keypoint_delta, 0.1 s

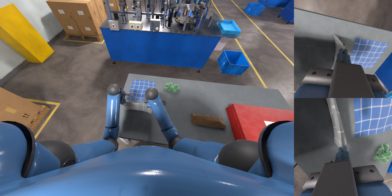R 32 689 367, 3 98 20, 13 -20 97, 2. L -187 690 396, 3 98 20, 13 -20 97, 2. Base. Head 0 58. Camera 1616, 0 85 53, 100 0 0

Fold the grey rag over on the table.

R503492519502498510501499501 L503491519499499501501498510 B500500500
